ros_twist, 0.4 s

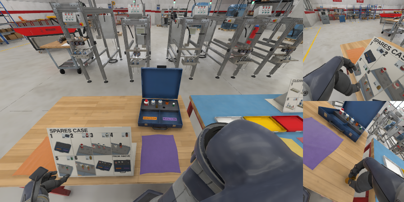R 102 -390 47, 4 6 -100, 85 -52 0, 6, tips 16 34 124, 23 50 124, 7 61 126, -10 41 57, -22 42 51. L 380 216 208, 47 -33 -82, -57 -82 0, 39, tips 15 -20 124, 24 -74 126, 6 -74 125, -10 -40 66, -22 -39 59. Base. Head -32 42. Camera 102 -44 704, 63 -39 -67, -53 -85 0

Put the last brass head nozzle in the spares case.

right_twist: {linear: {x: 0.000, y: 0.000, z: 0.000}, angular: {x: 0.00, y: 0.00, z: 0.00}}
right_gripper: {position: 0.009}
right_thumb: {thumb_x: 0.000, thumb_y: -0.003, thumb_z: 0.000}
right_index: {index_x: 0.002, index_y: 0.007, index_z: 0.002}
right_middle: {middle_x: -0.001, middle_y: 0.006, middle_z: 0.001}
right_ring: {ring_x: 0.000, ring_y: 0.000, ring_z: 0.000}
right_little: {little_x: 0.000, little_y: 0.000, little_z: 0.000}
left_twist: {linear: {x: 0.000, y: 0.000, z: 0.000}, angular: {x: 0.00, y: 0.00, z: 0.00}}
left_gripper: {position: 0.039}
left_thumb: {thumb_x: 0.000, thumb_y: 0.000, thumb_z: 0.000}
left_index: {index_x: 0.000, index_y: 0.000, index_z: 0.000}
left_middle: {middle_x: 0.000, middle_y: 0.000, middle_z: 0.000}
left_ring: {ring_x: 0.000, ring_y: 0.000, ring_z: 0.000}
left_little: {little_x: 0.000, little_y: 0.000, little_z: 0.000}
cmd_vel: {linear: {x: 0.000, y: 0.000}, angular: {z: 0.000}}
head: {pan: 0.00, tilt: 0.00}
